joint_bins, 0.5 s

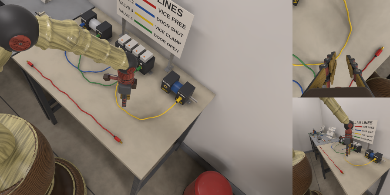R joints 46 16 29 92 0 42 31, 425 -405 104, 0 0 -100, -98 -22 0, 30. Torso joints 248. Base. Camera -144 -573 1115, 52 6 -85, 28 -95 10

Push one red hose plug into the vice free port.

155 109 137 153 127 115 176 58 128 128 128 128
